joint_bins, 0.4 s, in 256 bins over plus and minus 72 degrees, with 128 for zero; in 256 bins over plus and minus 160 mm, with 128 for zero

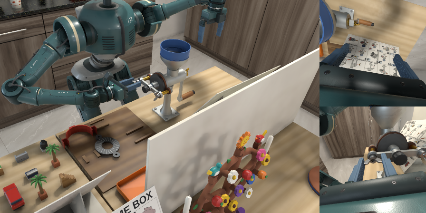R joints 32 63 -50 123 -28 39 -96, 345 -69 977, 0 100 0, 99 0 14, 41. L joints 128 47 -97 88 116 -111 44, 440 265 1150, 0 0 -100, 0 100 0, 110. Torso joints 329. Base. Camera 1192 -697 1682, -58 54 -62, 64 77 7

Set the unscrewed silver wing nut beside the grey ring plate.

127 128 130 128 127 129 123 82 128 128 128 128 128 128 128 255 128 128 128 128
